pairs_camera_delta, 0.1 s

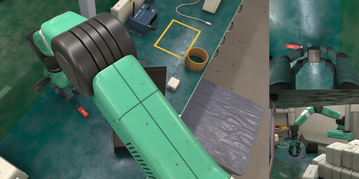R -233 6 820, -4 51 86, -82 -51 27, 29, tips 19 -23 146, 18 22 146, -18 22 146, -18 -23 146. Camera 765, 4 -52 -86

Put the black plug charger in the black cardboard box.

position x=+5 y=-2 z=-23 rotation rx=+0.1 ry=-1.4 rz=-2.3 grip=-15 thumb thumb_x=+0 thumb_y=+13 thumb_z=-4 index index_x=+0 index_y=-19 index_z=-7 middle middle_x=+0 middle_y=-19 middle_z=-7 ring ring_x=+0 ring_y=+20 ring_z=-7
